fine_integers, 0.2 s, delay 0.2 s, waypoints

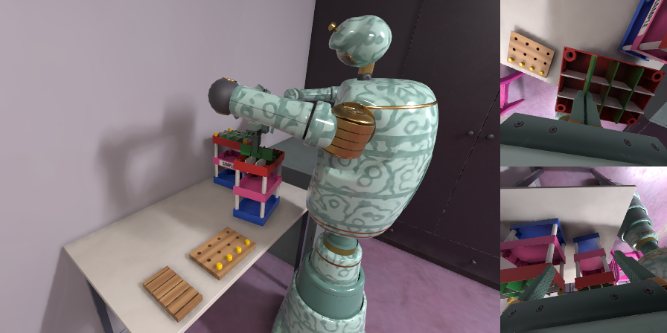R 398 -371 303, -1 50 -87, -100 -2 0, 110. L 388 -20 325, 0 0 -100, 2 -100 0, 2. Base. Camera 4 827 679, 39 -82 -42, -89 -45 4
39832,-37088,30315,-19427,19103,5189,11000,38844,-1992,32490,31406,245,-3,211,0,0,0

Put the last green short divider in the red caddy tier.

39806,-37015,30319,-19433,19074,5218,11000,38814,-2050,31377,31410,207,30,12,20,8,4
